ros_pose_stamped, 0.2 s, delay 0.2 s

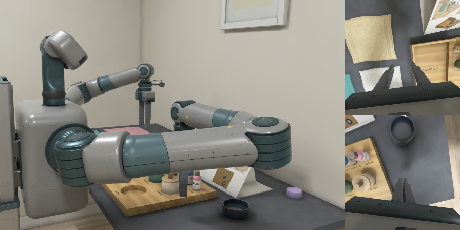R 415 -145 890, 2 0 -100, -43 -90 -1, 5. L 540 453 980, 0 1 -100, -1 -100 -1, 60. Base. Camera -102 -1007 1324, 47 86 -18, 88 -47 3
right_pose: {position: {x: 0.4153, y: -0.1450, z: 0.8903}, orientation: {x: -0.976, y: 0.220, z: -0.008, w: 0.001}}
right_gripper: {position: 0.0054}
left_pose: {position: {x: 0.5399, y: 0.4529, z: 0.9796}, orientation: {x: -1.000, y: 0.003, z: 0.001, w: 0.003}}
left_gripper: {position: 0.0597}
base: {forward: 0.0000, left: 0.0000, turn_left: 0.000}

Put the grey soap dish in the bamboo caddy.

right_pose: {position: {x: 0.4274, y: -0.1490, z: 0.8909}, orientation: {x: -0.976, y: 0.220, z: -0.008, w: 0.001}}
right_gripper: {position: 0.0415}
left_pose: {position: {x: 0.5400, y: 0.4528, z: 0.9795}, orientation: {x: -1.000, y: 0.003, z: 0.001, w: 0.003}}
